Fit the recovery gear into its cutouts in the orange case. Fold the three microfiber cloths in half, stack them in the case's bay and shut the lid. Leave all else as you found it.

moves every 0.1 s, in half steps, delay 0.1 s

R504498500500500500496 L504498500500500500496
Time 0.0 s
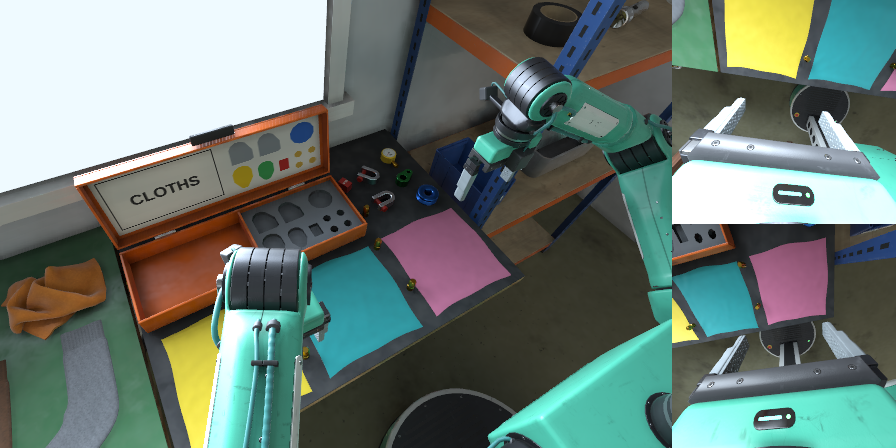C553 R581634375500600500588500548110e661620396 L489641293500600500588500548110e494603202

R500506496e502494498 L504504502
R495520492500500500493e508488495 L505516508500500500493
R491534489e511480493 L505530512
R488546485500500500491e511478493 L508542515500500500491
R484556482e505478491 L508552521
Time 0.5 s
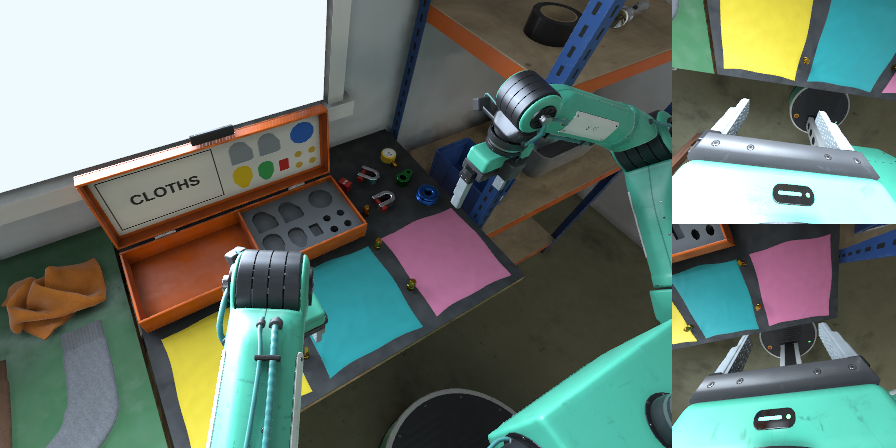C553 R579640373501600500588500548091e663617395 L489646295500600500588500548090e493603203

R480566480500500502491e497486492 L509558525500500502491
R476568480e486504499 L511562527
R476568478500500502491e477520506 L513562525502500500491
R476570478e473528509 L513562525
R478570478500500500491e471530507 L512562523500500500491
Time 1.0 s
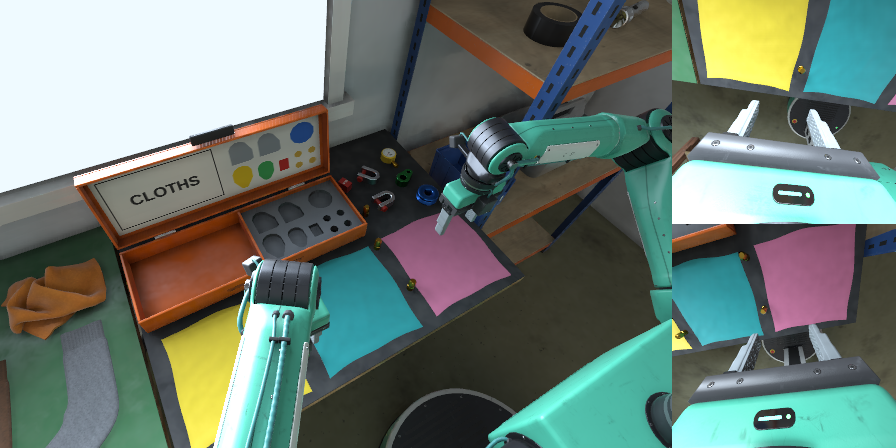C553 R572659368500600500588500547072e661616394 L492664302500600500588500548072e489604209

R478570478e469532507 L513562525
R478572478500500500491e466530506 L513564525502500502491
R476572478 L511564525
R478572478500500502494 L509564527502502500494
R480566480 L509558525
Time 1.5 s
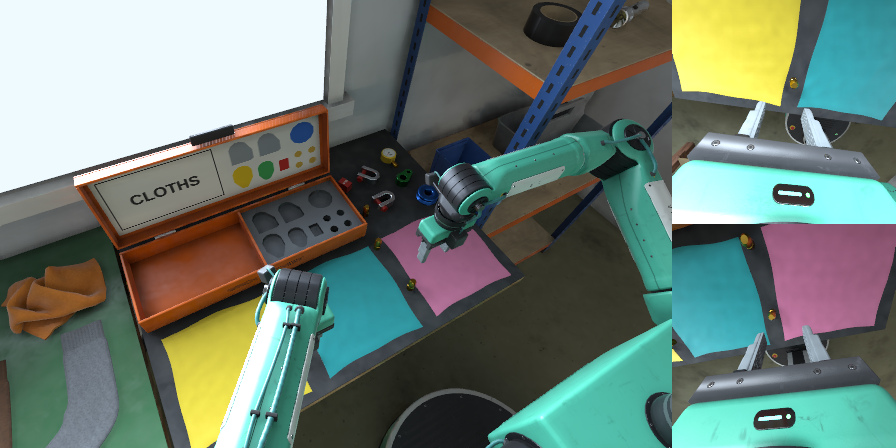C553 R565680362501600500588499547048e652624396 L494682310499600500588500548048e485603219

R484558484500500502497 L510548521500500500497
R489544487 L510534515
R491528491 L507522509
R496516496 L504512504
L504504500
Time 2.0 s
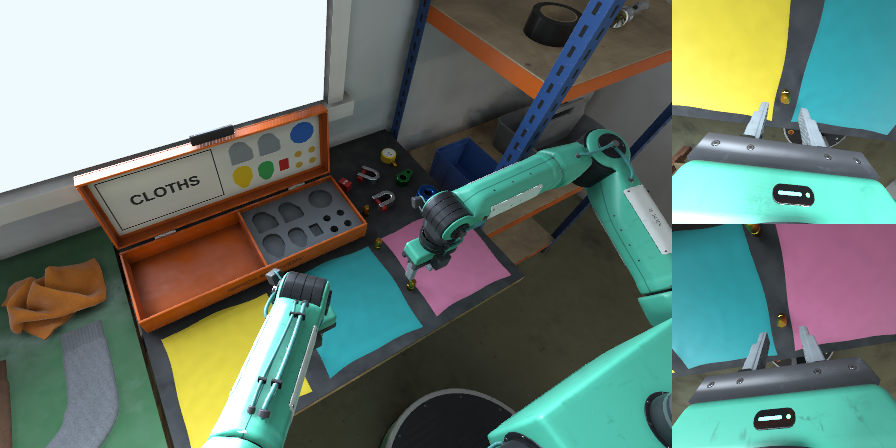C553 R560693359500600500588500547045e646631396 L496693314500600500588500547045e483603229

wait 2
R502498498
L502498500
hold
R504496498 L504496500
hold
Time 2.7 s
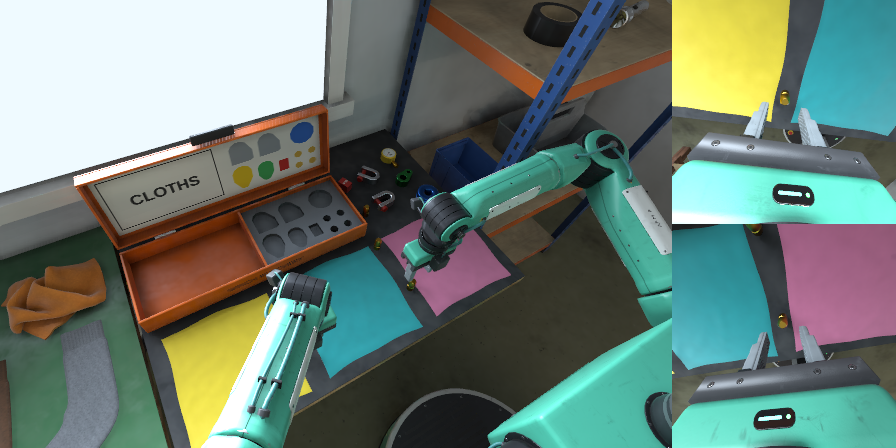C553 R560693359500600500588500547045e645632396 L496694315500600500588500547045e483603229

hold
hold
R500516500500500500497 L502514500500500500497
R498532500498500500504 L504530500500500500504
R498538502 L504538502
R500538502500500500497e492516501 L502536502500500500497
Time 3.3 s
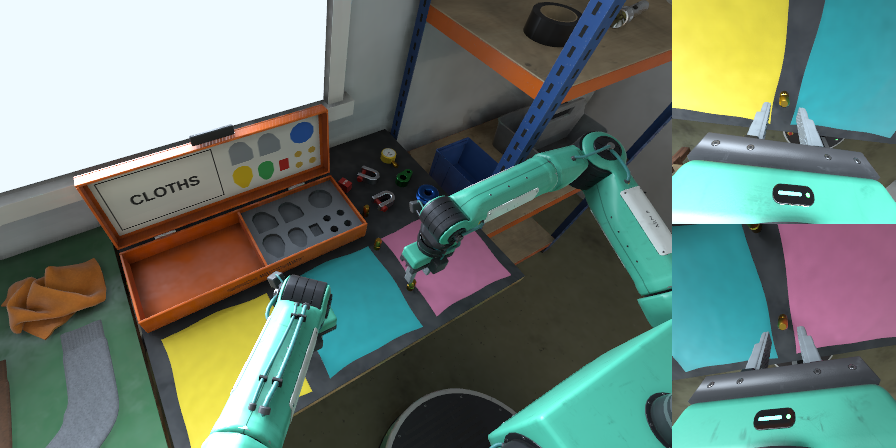C553 R560696358500600500588500547039e645634397 L496697315500600500588500547039e482604231

R500540500 L502536500
R500536500500498500500 L502532498
R502522500 L504518498
R502504500500500500500 L504504500
hold
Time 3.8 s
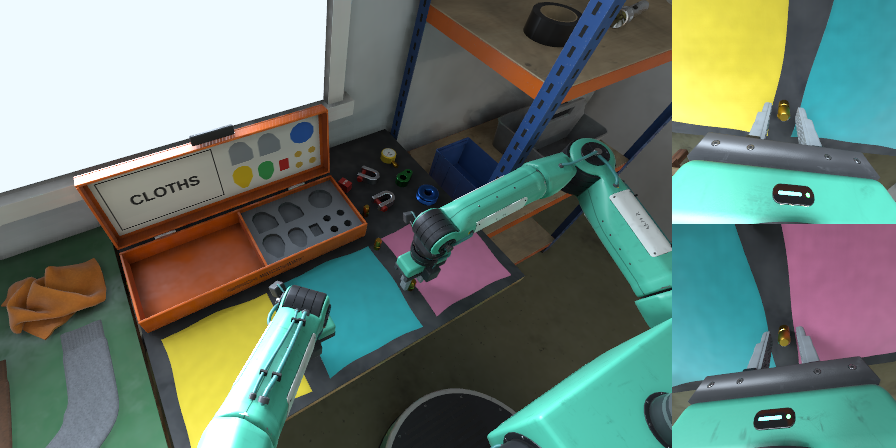C553 R559706359500600499588500548036e643638397 L496706315500600500588500547036e480606235

hold
hold
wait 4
R504498502500500500497 L500498500502500502497
R504500504500500500497 L500496500502500502497
R504500502500500500497 L502496500500500500497
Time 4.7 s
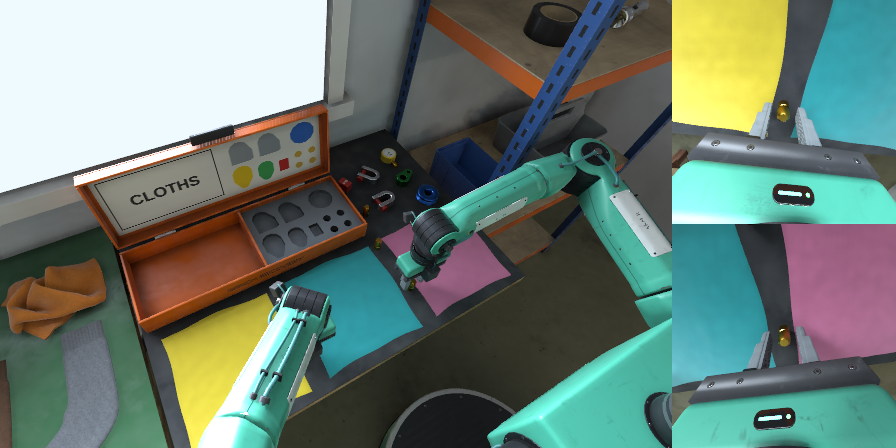C553 R559706359500600500588500548035e643638397 L496706315500600500588500547033e480606235

R504498500500500500497 L502498500
R502498498500500500497 L502498500500500500497
R502498498500500500497
R502498500500500500497 L502498498500500500497
R502498500500500502497
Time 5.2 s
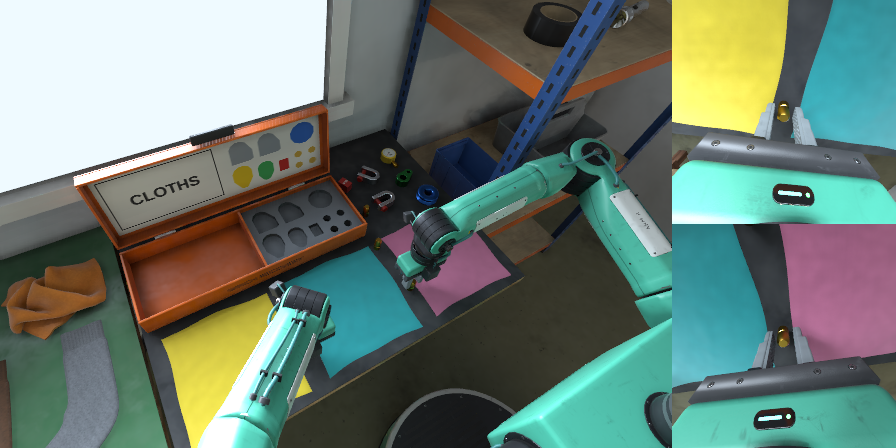C553 R559706359501600500588500548027e643638397 L496706315500600500588500547027e480606235

R502498500500500502497 L502498500500500500497
R504498500500500500497
R502498500500500500497 L502498500500500500497
R502500498500500500497
R502500498500500500497 L504498498500500500497
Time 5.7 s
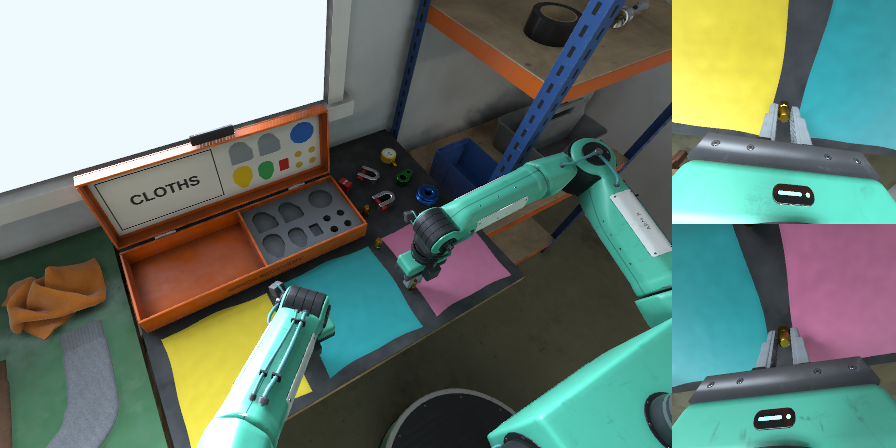C553 R559706360500600500588500548020e644638397 L496706315500600500588500547018e480606235

R502498500500500500497
L502498500500500502497
R504498500500500500497 L502498500
R504498500500500500497 L502498500500500500497
R502498498500500500497 L502498500500500500497
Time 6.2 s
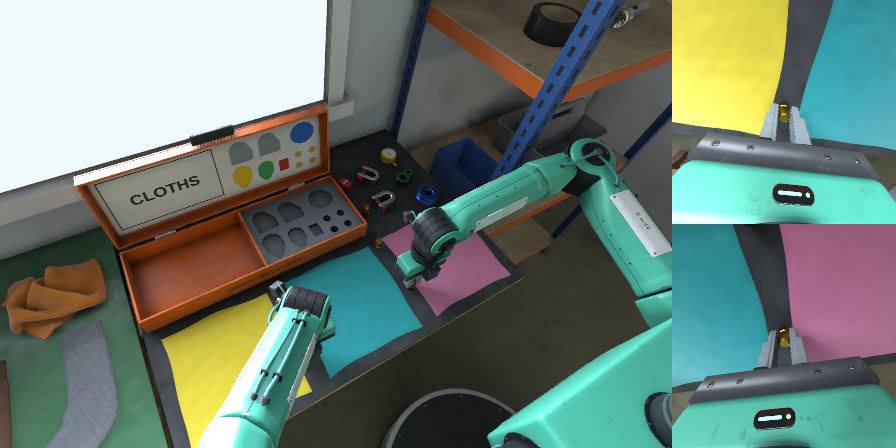C553 R559706359500600499588500548018e644638397 L496706315499600500588500547017e480606235

R502498498500500500497 L502498500500500500497
R502498500500500500497 L502498498500500500497
R502498500500500500497 L502498498500500500497
R502498500500500500497 L502498500500500500497
R502498500500500502497 L504496500500500500497
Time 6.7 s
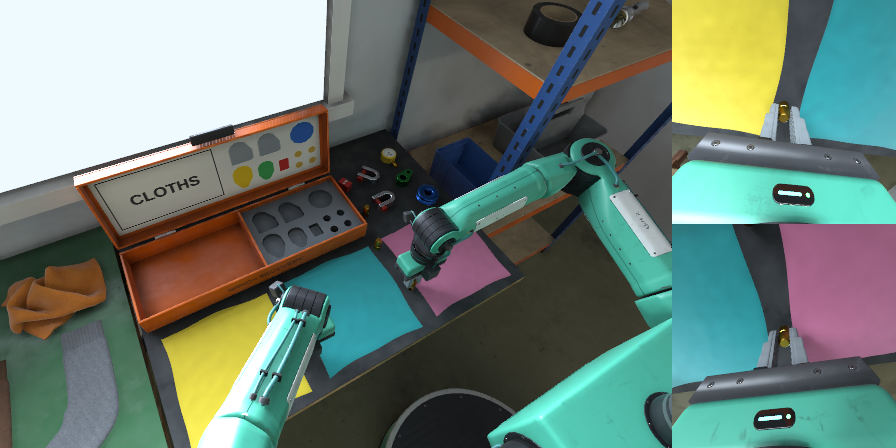C553 R559706359501600499588500548017e643638397 L496706315500600500588500547017e480606235

R502490500500500502497e500490500 L504488500500500500497e501490506
R504474498500500500497e498476498 L502474498500500500497e500476504
R504460498500500500497e498464498 L502460498500500502497e500464504
R502450498500500500497e498460500 L502450500500500502497e500460500
R502450500500500500497e498460500 L502450500500500500497e500460500
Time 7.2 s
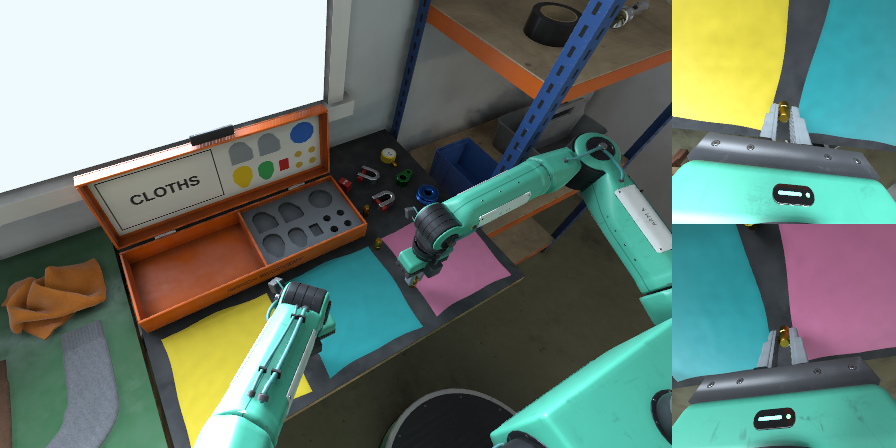C553 R559701359500600499588500548017e644633397 L496701315500600500588500547017e480601234

R502458500500500500497e498462500 L502456500500500500497e498460502
R502460500500500500497e498462500 L502458500e498460504
R502458500500500500497e498462500 L502458500500500500497e500460504
R504460500500500500497e498466500 L504460500500500500497e500462504
R504464500500500500497e498468500 L504464498e498464504
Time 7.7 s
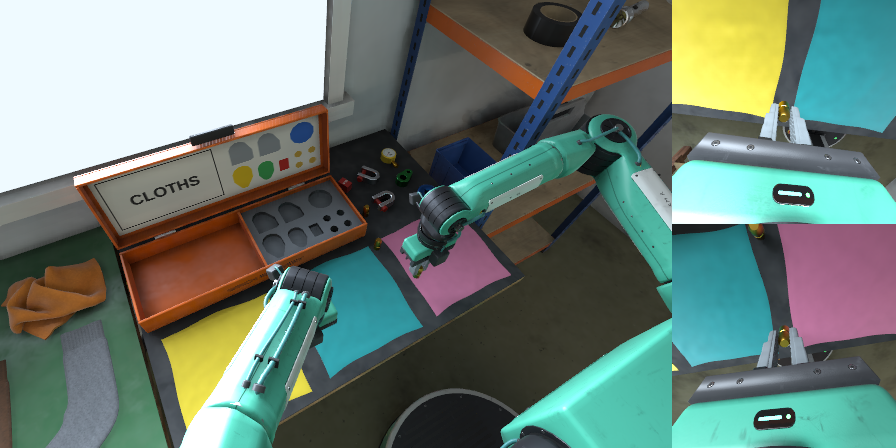C553 R559689359501600499588500548017e644622397 L496689315500600500588500547017e481590234

R502464500500500500497e498466500 L502462498500500500497e499464506
R502470498500500500497e498468500 L502468500500500500497e497464508
R504482498500500502497e498480500 L502482500e495476511
R504494500500500502497e498494500 L502494500500500500497
R502498500500500500497e498502500 L504498498500500500497
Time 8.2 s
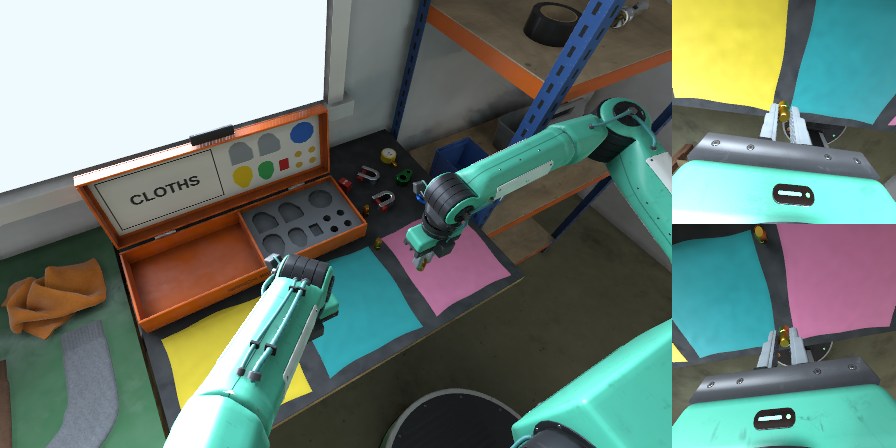C553 R559681359500600499588500548017e644613397 L496681315500600500588500547017e480581235

L504498498500500500497
L502496498500500500497
L502496500500500500497
L502496500500500502497
L504498500500500502497 B501501500
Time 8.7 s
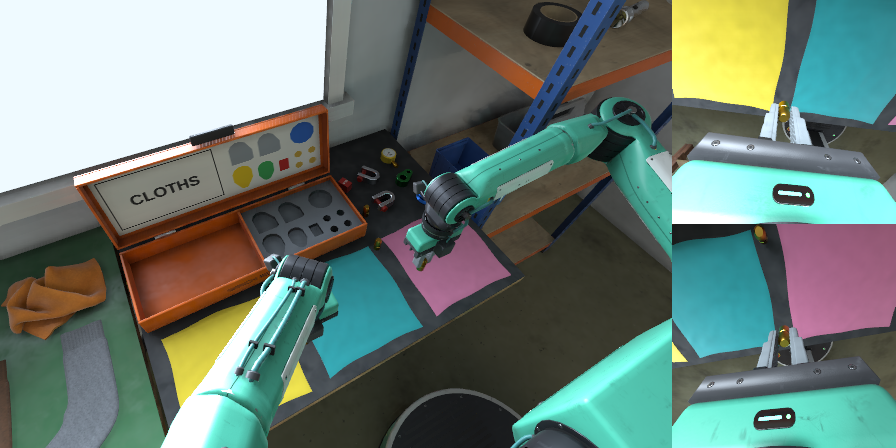C553 R559681359500600499588500548017e643613397 L496681315500600500588500547017e480581235

L504498500500500500497 B502502500
L502498500500500500497 B502503500
B502504500
R504498498500500500497 L502496498500500500497 B503505500
R504498500500500500497 L502496498500500500497 B504506500
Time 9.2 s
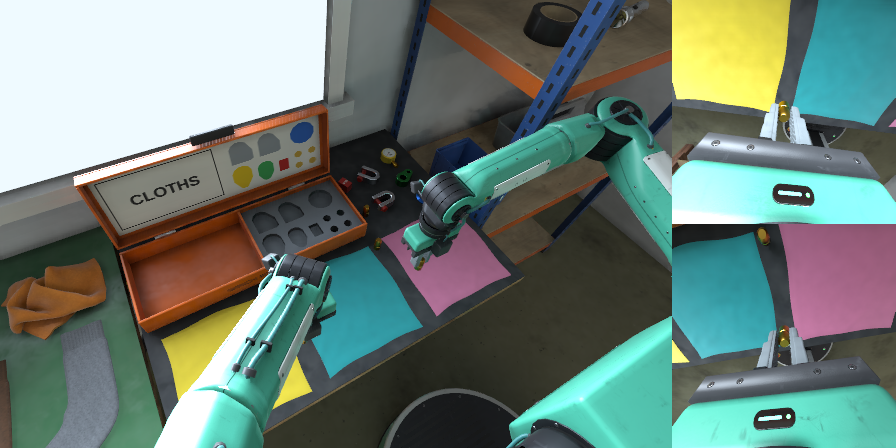C553 R558681360500600499588500548017e642613397 L494681315500600500588500547017e479581235

R502498500500500500497 L502498500500500500497 B505507500
R502498500500500500497 L502498500500500500497 B505507500
L502496500500500500497 B505507500
R504498500500500502497 L504496498500500500497 B505508501
R504498500500500502497 L504496498500500500497 B505509501
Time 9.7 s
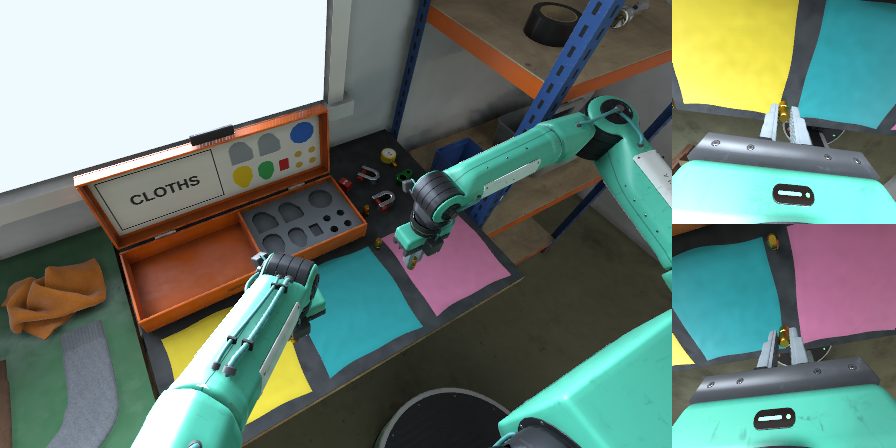C553 R553681360501600499588500548017e637613398 L490681316500600500588500547017e474581236

R502498498500500500497 L502498498500500500497 B506509500
R500498498500500500497 L502498500500500500497 B506509500
R502498500 L502498500500500500497 B506508500
L504498500500500500497 B505508500
L504496500500500502497 B505508500
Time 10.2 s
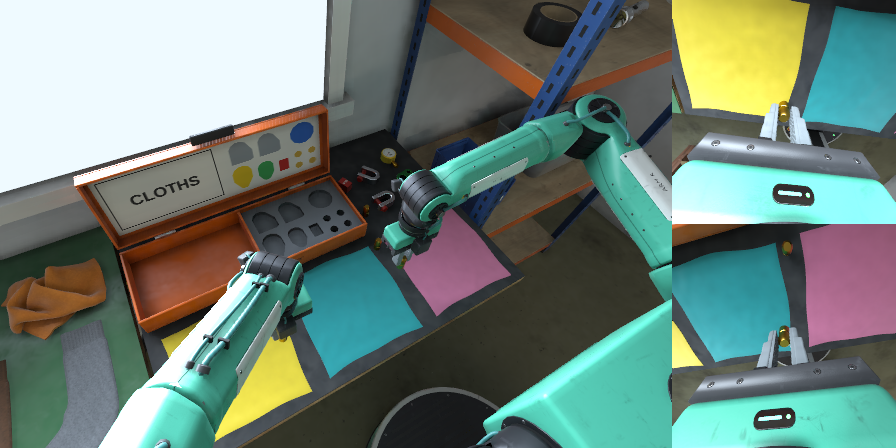C553 R547681360500600499588500548017e632613398 L484681316500600500588500548017e468581236

R502496500502500500497 L502496498500500502497 B505508500
R502498500502500500497 L502498498500500500497 B505507500
R502500500500500500500 L502498500500500500497 B505507500
B504506501
L504496500500500500497 B503505500
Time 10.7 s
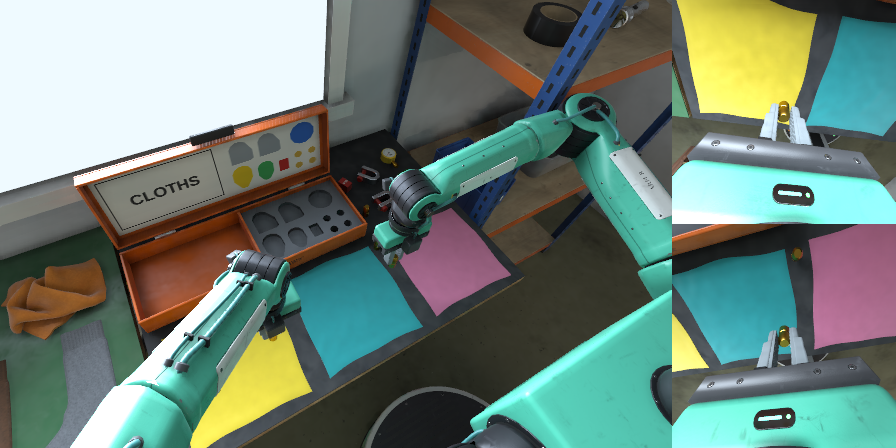C553 R543681361500600500588500548017e627613399 L479681316500600500588500548017e464581236

R504496498500500500497 L504496498500500500497 B503504500
R504496498500500500497 L504496498500500500497 B503504500
L502498498500500500497
L502500500500500500497 B501501500
R504498500500500500497 L504498500500500500497
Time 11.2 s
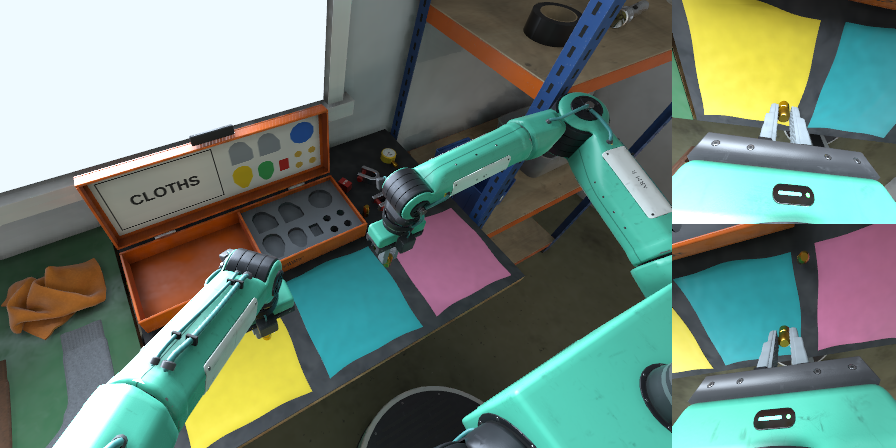C553 R540681361501600500588500548017e624613399 L476681317500600500588500548017e461581236

R502498500500500500497 L502498500500500500497
L502498500500500500497
R502498500500500500497 L502498500500500502497
R502498500500500500497 L502498500500500502497
L502496500500500500497
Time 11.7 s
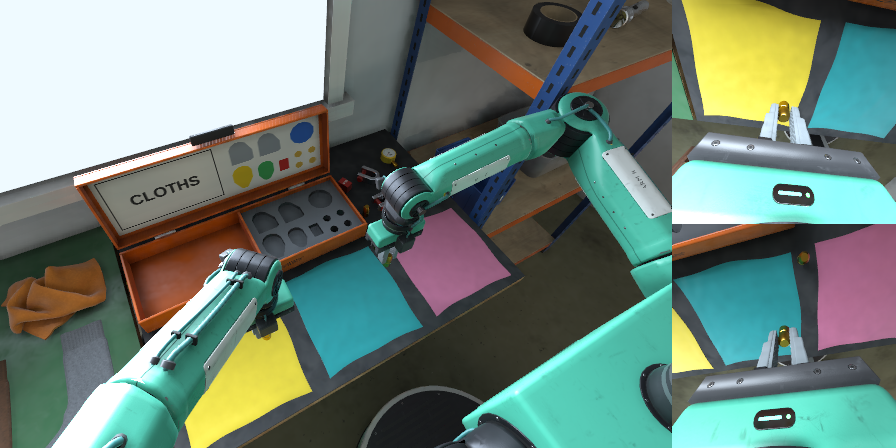C553 R540681361501600500588500548017e624613399 L476681317500600500588500548017e461581237

R502500498500500502497 L502496500500500500497
R502500498500500502497
R504498500500500500497 L502498498500500500497
R504498502500500500497 L504498500500500500497
R502498500 L502498500500500500497
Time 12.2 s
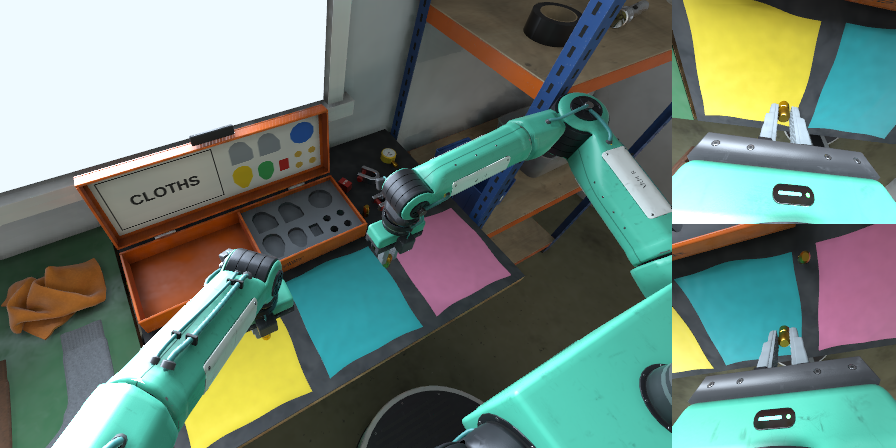C553 R540681361500600500588500548017e624613399 L476681317500600500588500548017e461581237

L502498500500500500497
R502498498500500500497 L502496500500500500497
R502498500500500500497 L502498500500500500497
L502498500500500502497
R502498500500500500497 L502498500500500502497
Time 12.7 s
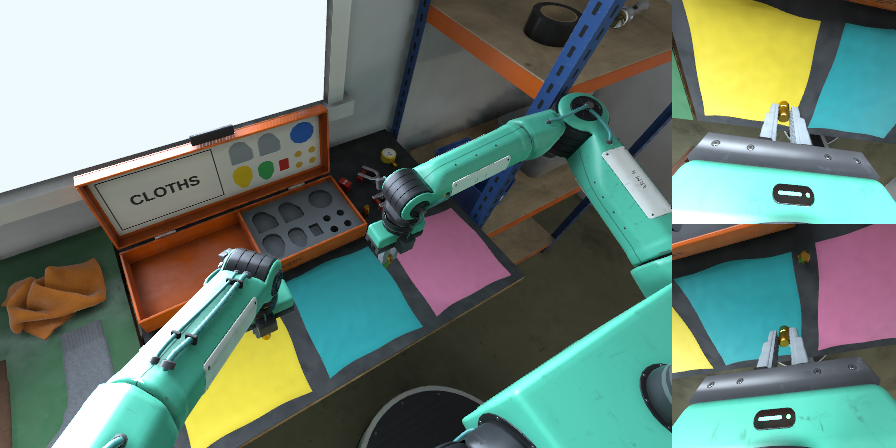C553 R540681361500600500588500548017e624613399 L476681317500600500588500548017e461581237

R502498500500500500497 L504496500500500500497
L502498500500500500497
R502500498500500500497 L502498498
R502500498500500502497 L502498498500500500497
R502498500500500500497 L502498500500500500497
R502496502500500500497 L502498500500500500497
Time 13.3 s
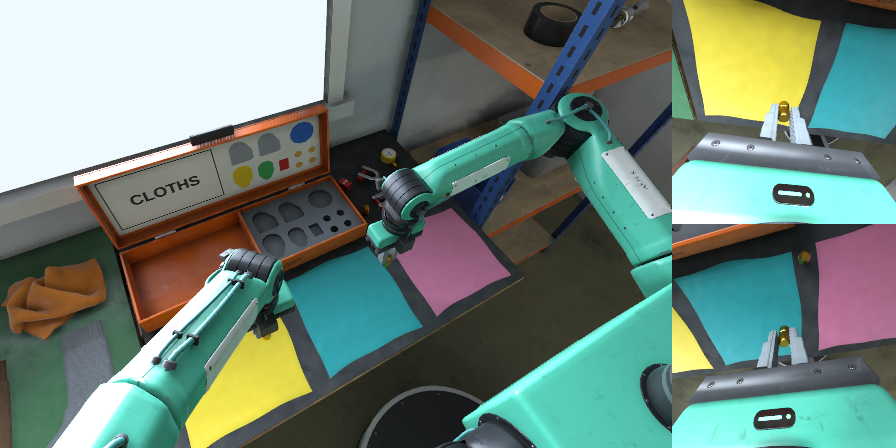C553 R540681361500600500588500548017e624613399 L476681317499600500588501548017e461581237

R502496500500500500500 L502498500500500500497
L502498500500500500497
L502498500500500500497
Re498494498 L502498500500500500497
Re497464490 L502498500500500500497
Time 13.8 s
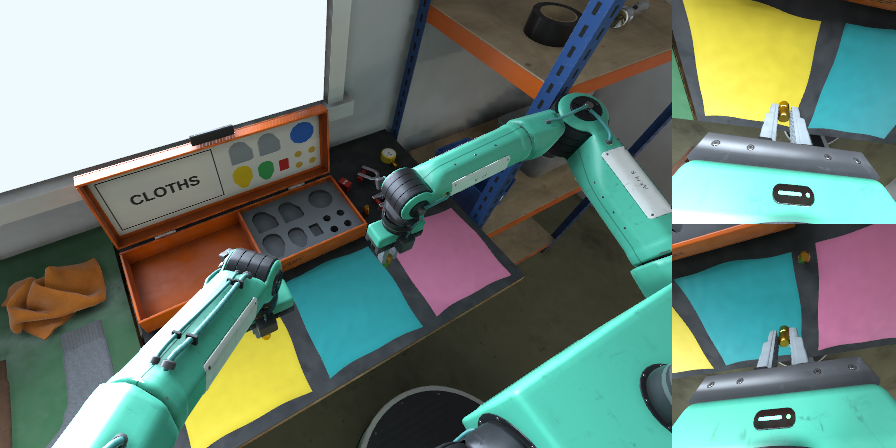C553 R540681361501600499588500548017e623613399 L476681317500600500588500548017e461581237

R502498500500500500497e494434481 L502498500500500502497
Re491424473 L504496498500500502497
R504498498500500500497e489426469 L504496498500500500497
R504498498500500500497e486430465 L502498498500500500497
R504496500500500500497e486432461 L502498500
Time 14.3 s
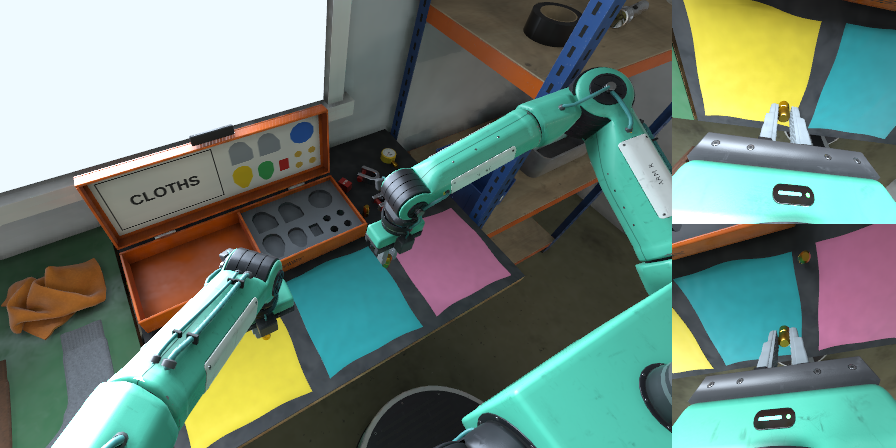C553 R540681361501600500588500548017e622597393 L476681317499600500588501548017e461580237

R502498500500500500497e483436457 L504498500500500500497
R502498502500500502497e487458469 L504496500500500500497
Re495484488 L502496500500500500497
R504498500 L502498500500500500497
L502498500500500500497
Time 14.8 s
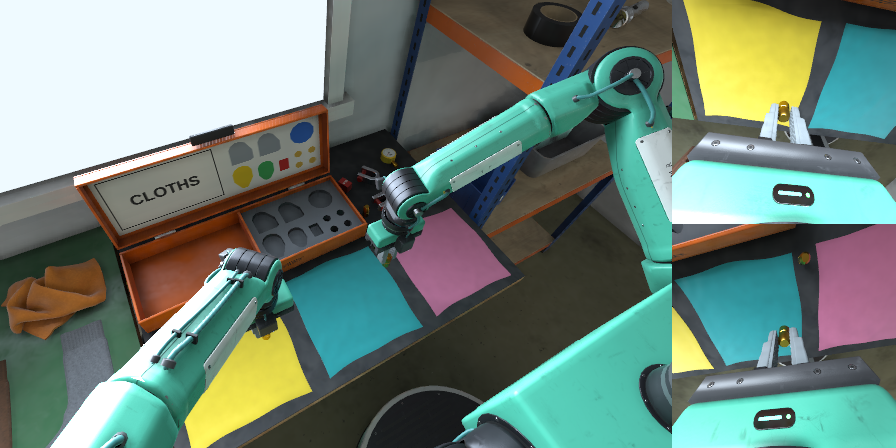C553 R540681361500600500588500548017e619583385 L476681317499600500588501548017e461580237

L502498498500500500497
L504498498500500500497
R492498501 L504498498500500500497
R476498504 L502496500500500502497
R459498510 L502496500500500502497
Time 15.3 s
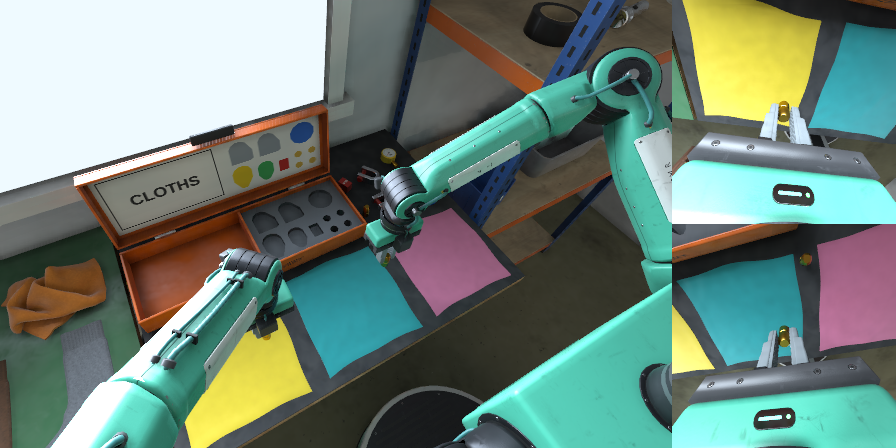C553 R539681361500600500588500548017e618583385 L476681317500600500588500548017e461581237

R447498516 L502498500500500500497
R440500520 L502498500500500500497
R438500527
R443500534 L504498498500500500497
R450498541e463528492 L504498498500500500497
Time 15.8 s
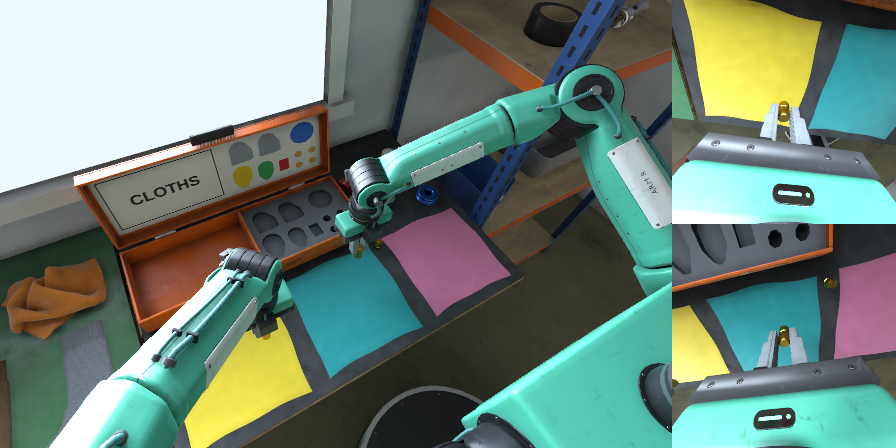C553 R522681367501600499588500548017e608590383 L476681317499600500588501548017e461580237

R459496551 L504496500500500500497
R466496556 L502496500500500500497
R472498559 L502498500500500500497
R474500561 L502498500500500500497
R476500563 L504498498500500500497
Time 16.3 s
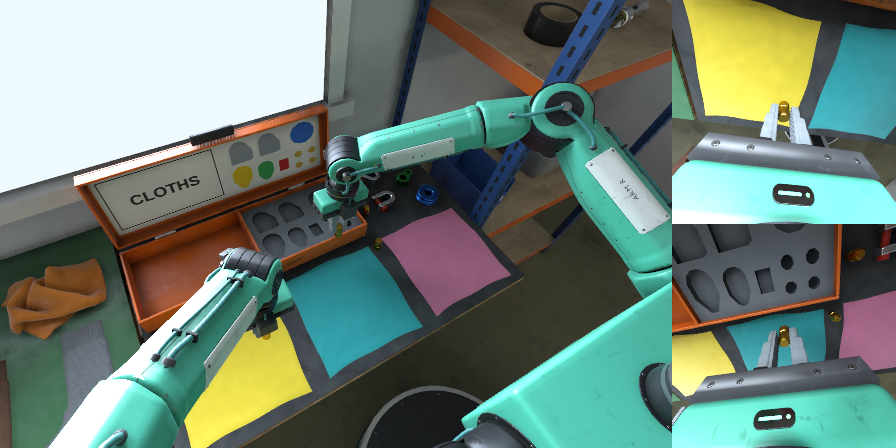C553 R511681383500600499588500548017e601598383 L476681317499600500588501548017e461580237

R481498566 L504498498500500500497
R487498564 L502496500500500500497
R492498555 L502496500500500500497
R496500543e483520494 L504498498500500500497
R499500530 L504498498500500502497
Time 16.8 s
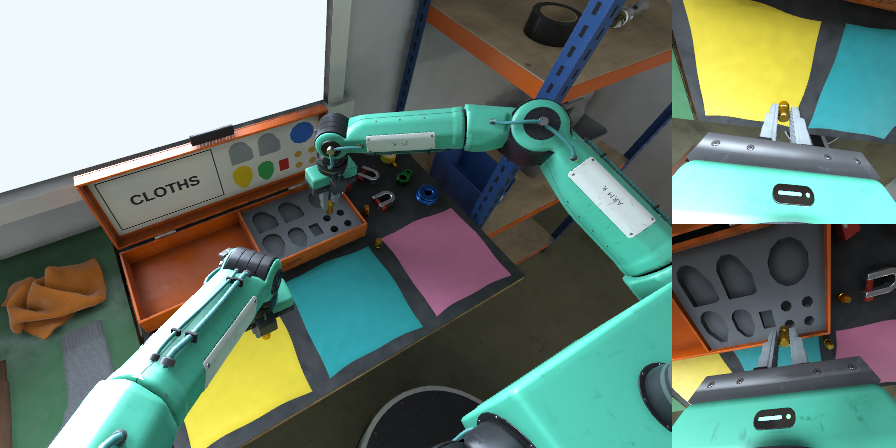C553 R506682398500600499588500548017e597607383 L476681317500600499588501548017e461580237

R502498516 L502496498500500502497
L502496500500500500497
L502498500500500500497
hold
R504500500 L504498500500500500497
R502512502 L504498500502500500497
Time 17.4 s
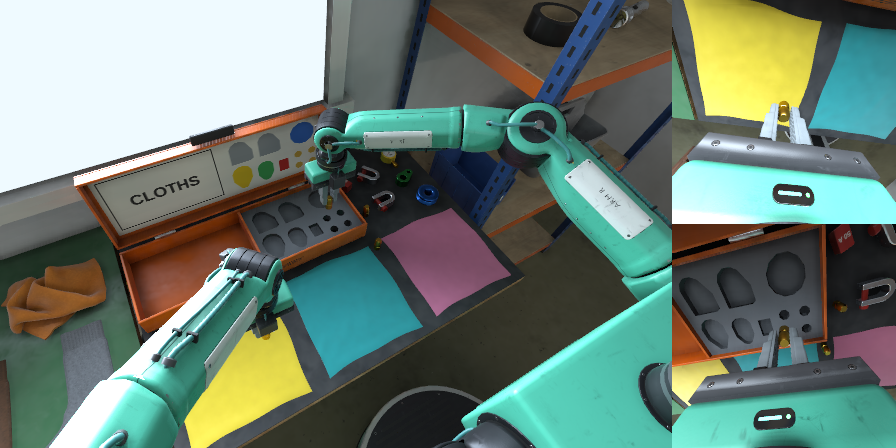C553 R506682402500600500588500548017e596608383 L476681317499600500588501548017e461580237

R500526504 L502498498502500500497
R500534502 L502498498500500500497
R502536502502502500500 L502496500500500500497
R502536504 L504496500500500500497
R502534504 L504498500500500500497
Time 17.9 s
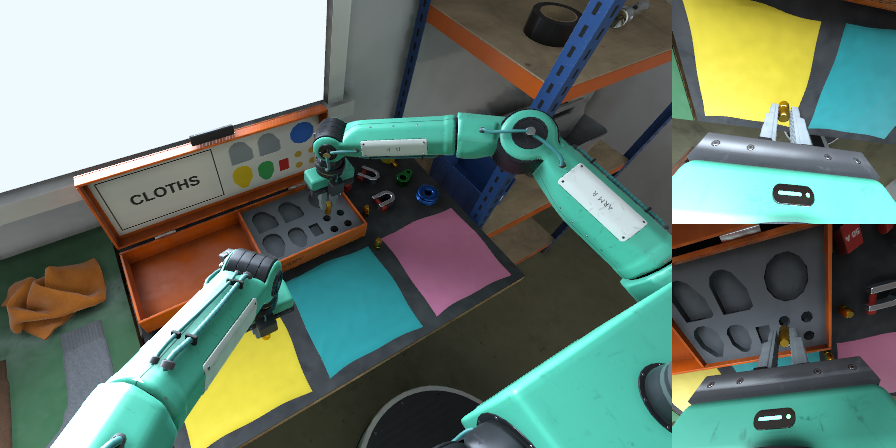C553 R506690403501600500588500548017e594612383 L476681317500600500588500548017e461581237

R502522502 L502498498500500500497
L502498498500500500497
R504498500 L502496498500500502497
L504498500500500502497
L504498500500500500497
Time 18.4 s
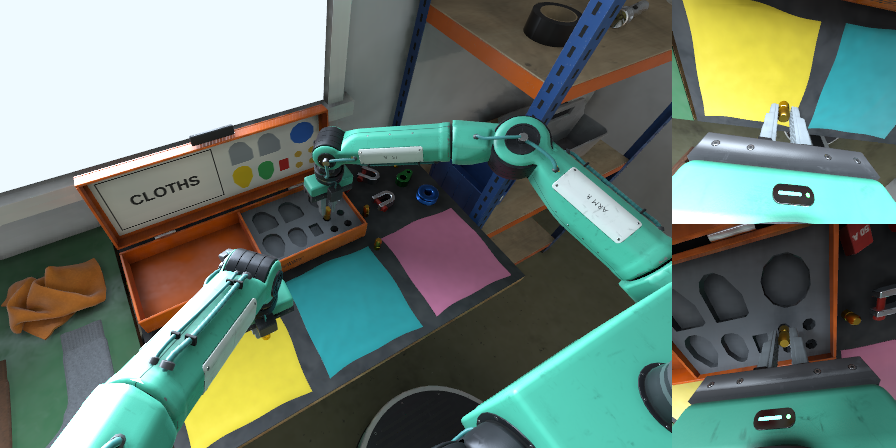C553 R505695404500600500588499547017e594616383 L476681317499600500588501548017e461581236

hold
hold
R502502498 L502496500500500500497
R502506498 L502496500500500500497
R504508498 L502498500500500500497
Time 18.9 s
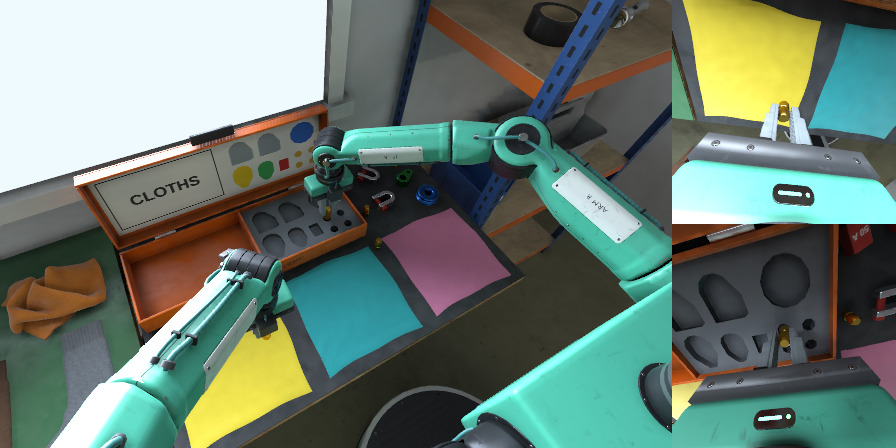C553 R505695404500600500588499547017e593616383 L476681317499600500588500548017e461581237

R504508500 L504498498500500500497
R504508500 L504498498500500500497
R502508498 L502498500500500502497
R502508498 L502498500500500502497
R502506500 L504496500500500500497
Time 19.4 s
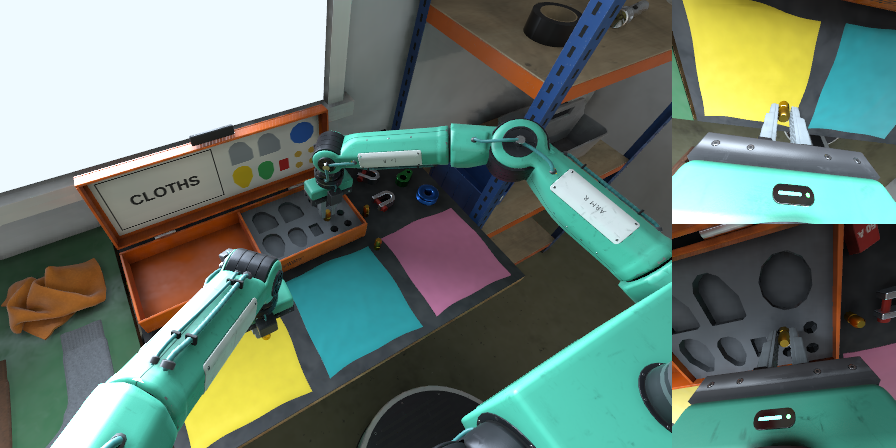C553 R505698404501600500588499547017e593618383 L476681317500600500588500548017e461581237

R504502500 L502496498500500500497
L502498498
L504498500500500500497
L504498500500500500497
L502498500500500500497
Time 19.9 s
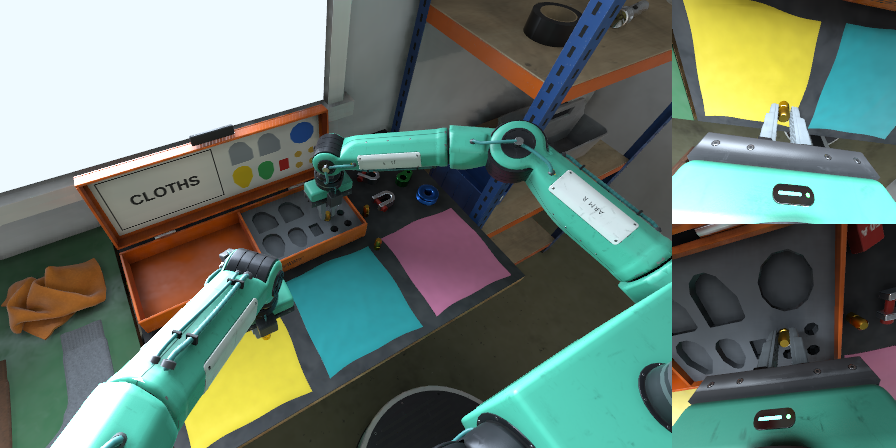C553 R505699404501600500588499547017e593618383 L476681317499600500588501548017e461580237

R502500500 L502498498500500500497
R502502500 L502496498500500500497
R502502500 L502496500500500500497
R502500500 L502498500500500500497
L504498498500500500497
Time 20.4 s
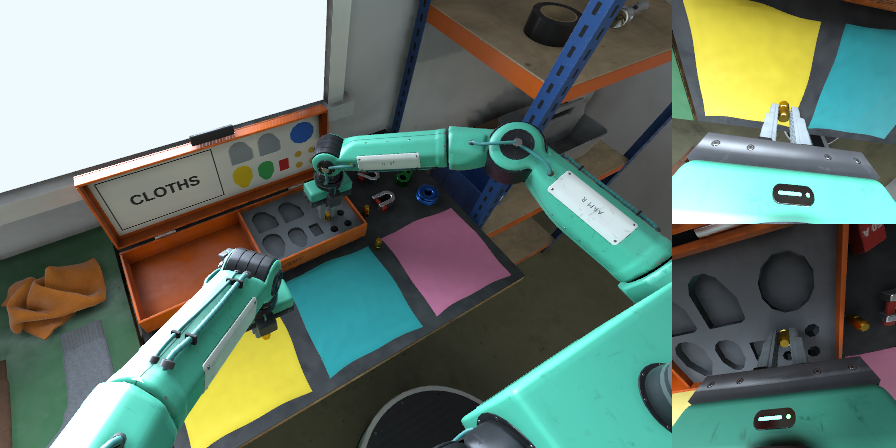C553 R505700404500600500588499547017e593619383 L476681317500600500588500548017e461581237

L504498498500500500497
R504498498500500500497 L502496500500500502497
L502496500500500502497
L504498500500500500497
L504498500500500500497
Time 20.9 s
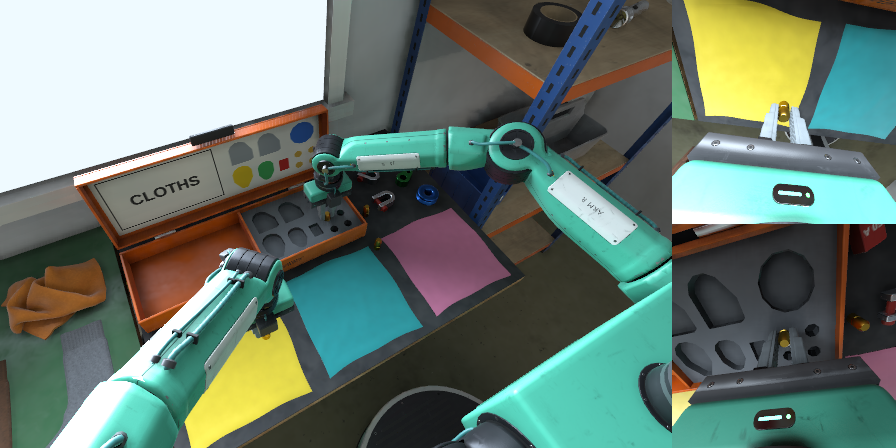C553 R505700404501600500588499547017e593619383 L476681317499600500588501548017e461580237

R502498500
L502498498500500500497
L502498498500500500497
L502496500500500500497
R504498500500500502497 L502496500500500500497
R504498500500500502515 L502498498500500500497
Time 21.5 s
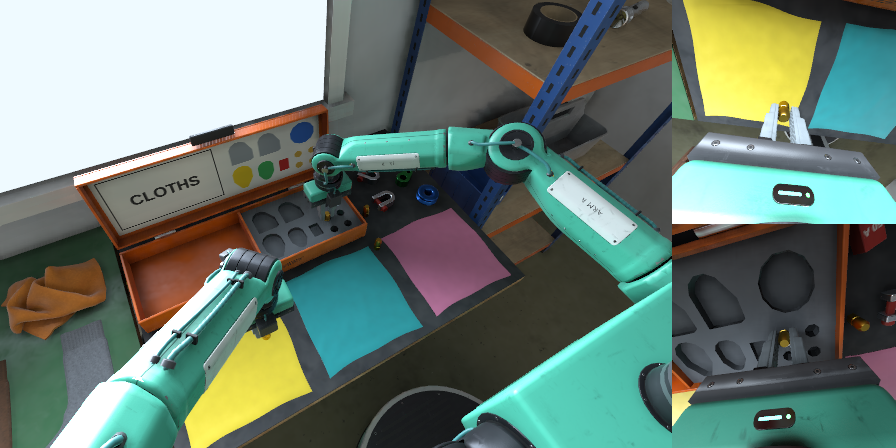C553 R505700404501600500588499547017e593619383 L476681317499600500588501548017e461580237

R504500500500500500510 L504498498500500500497
L504498500500500500497
R502498498 L502498500500500500497
L502498500500500500497
L504496498500500502497
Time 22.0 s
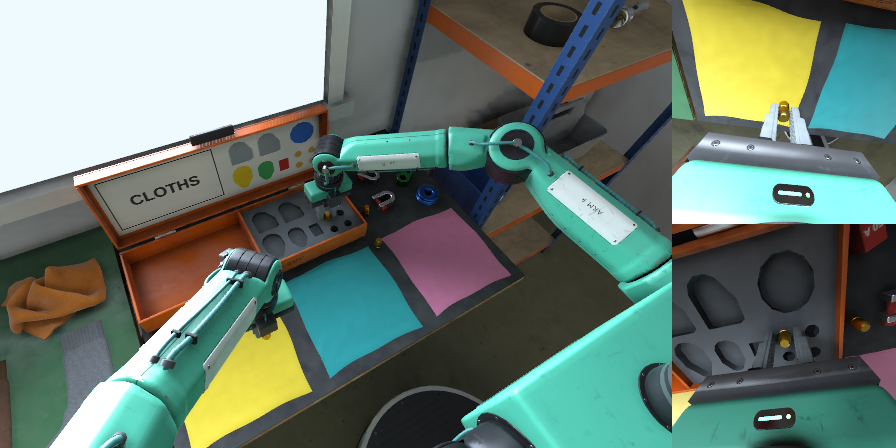C553 R505700404500600500588500547027e593619383 L476681317500600500588500548017e461581237

L504496498500500502497
L502498500500500500497
L502498500500500500497
R504496500
R504480500 L502498500500500500497
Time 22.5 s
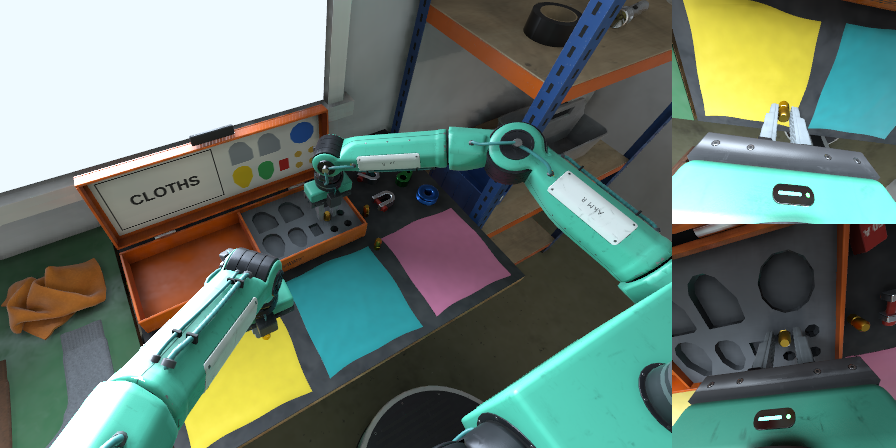C553 R505700404500600500588500547027e593619383 L476681317499600500588501548017e461580237

R506462497 L502498500500500500497
R506444495e501468494 L504496498500500500497
R505436493 L504496498500500500497
R506438481 L502498498500500500497
R513448467 L502498500500500500497
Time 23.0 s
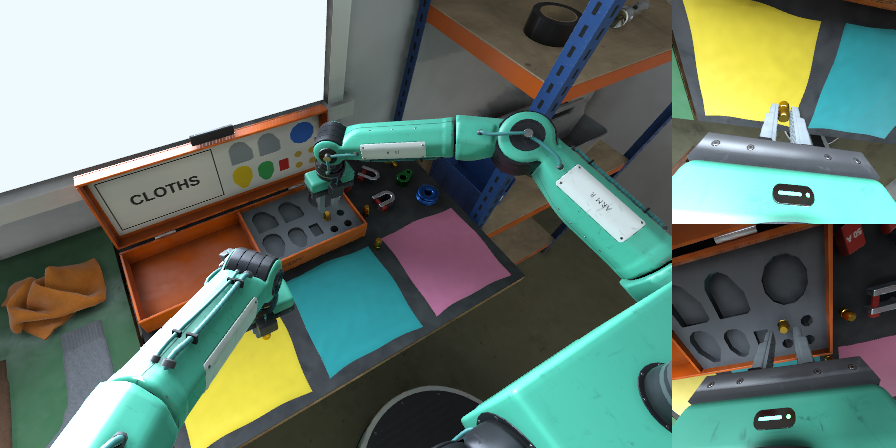C553 R506689404500600500588500547027e594612383 L476681317499600500588501548017e461581237

R520456444 L502498500500500500497
R528460423 L504498500500500502497
R535464408 L504496498500500502497
R540468403e527444493 L502496498500500500497
R543478409e523450492 L502498500500500500497
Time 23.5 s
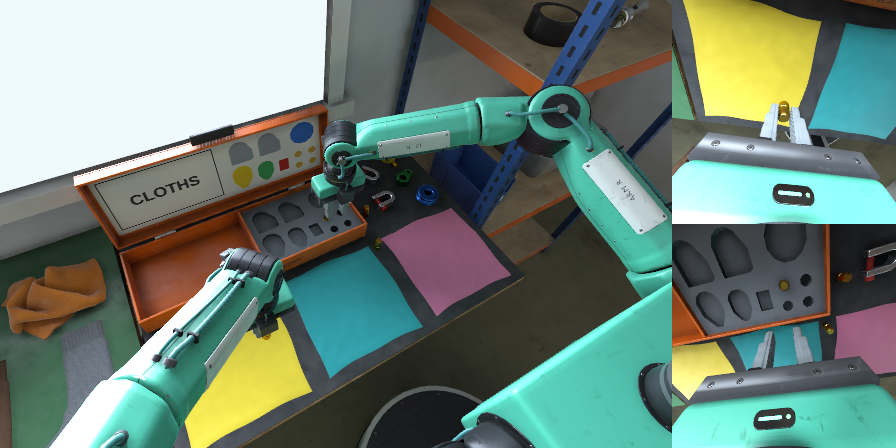C553 R511678387500600501588500547027e602598383 L476681317499600500588501548017e461580237

R544488419e521462494
R549494429e524468498 L502498500500500500497
R557494434e528470499 L502496500500500500497
R568492439e536468502
R574492442e540468502 L504498498500500500497
